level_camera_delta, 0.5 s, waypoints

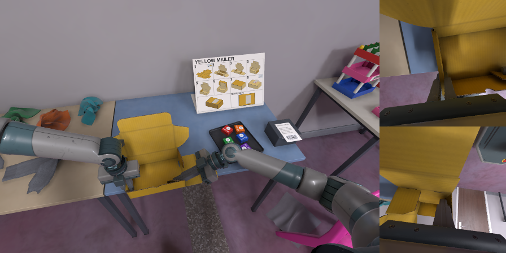R -54 704 358, -83 53 -17, 20 0 -98, 0. L -241 707 320, 0 100 0, 97 0 22, 9. Base. Camera 1514, 0 73 69, 100 0 0

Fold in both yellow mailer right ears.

R496495499500500500501 L500509499499500499491 B500500500
